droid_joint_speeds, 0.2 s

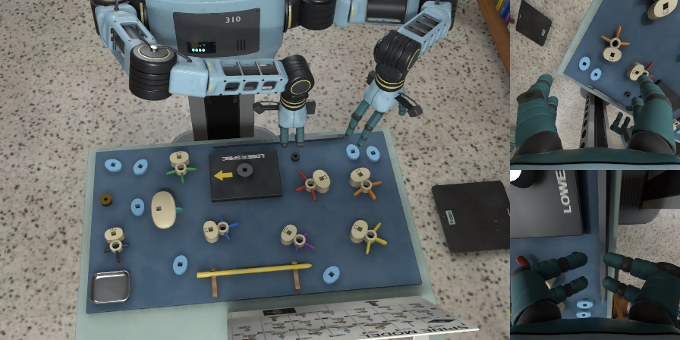R joints 108 -16 -101 89 -72 76 103, 290 161 55, 0 -1 -100, -100 3 0, 17, tips 19 -16 107, 19 17 107, -19 17 107, -19 -17 107. L joints 92 85 -66 123 -75 111 -14, 352 345 179, 0 0 -100, 57 -82 0, 112, tips 19 66 131, 19 -66 131, -19 -66 131, -19 66 131. Torso joints 615. Base. Camera 1106 1 1219, -53 5 -85, 8 100 1

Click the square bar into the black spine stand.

[-0.03, -0.09, -0.03, -0.02, -0.03, -0.04, 0.05, 0.83, 0.000, -0.010, 0.012, 0.000, 0.023, 0.016, 0.000, 0.023, 0.016, 0.000, -0.023, 0.016, 0.00, -0.01, 0.00, 0.00, 0.00, 0.00, 0.01, 0.00, 0.000, 0.000, 0.000, 0.000, 0.000, 0.000, 0.000, 0.000, 0.000, 0.000, 0.000, 0.000, 0.000, 0.000, 0.000, 0.00]
